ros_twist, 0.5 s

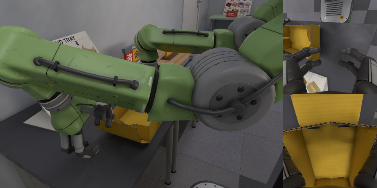R 413 -58 786, 0 1 -100, -100 0 0, 126, tips 19 -99 128, 18 103 128, -18 103 128, -18 -102 129. L 409 240 863, -10 -40 -91, -7 92 -39, 44, tips 18 30 130, 18 -30 131, -18 -29 131, -18 30 131. Base. Camera 146 481 1169, 43 -76 -49, -88 -46 -5

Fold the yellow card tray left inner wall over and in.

right_twist: {linear: {x: 0.000, y: -0.001, z: 0.000}, angular: {x: 0.00, y: 0.00, z: 0.00}}
right_gripper: {position: 0.126}
right_thumb: {thumb_x: 0.000, thumb_y: -0.003, thumb_z: -0.002}
right_index: {index_x: 0.000, index_y: 0.000, index_z: 0.000}
right_middle: {middle_x: 0.000, middle_y: 0.000, middle_z: 0.000}
right_ring: {ring_x: 0.000, ring_y: 0.000, ring_z: 0.000}
left_twist: {linear: {x: -0.028, y: -0.053, z: -0.077}, angular: {x: -0.24, y: 0.00, z: 0.05}}
left_gripper: {position: 0.044}
left_thumb: {thumb_x: 0.000, thumb_y: 0.000, thumb_z: 0.000}
left_index: {index_x: 0.000, index_y: 0.000, index_z: 0.000}
left_middle: {middle_x: 0.000, middle_y: 0.000, middle_z: 0.000}
left_ring: {ring_x: 0.000, ring_y: 0.000, ring_z: 0.000}
cmd_vel: {linear: {x: 0.000, y: 0.000}, angular: {z: 0.000}}
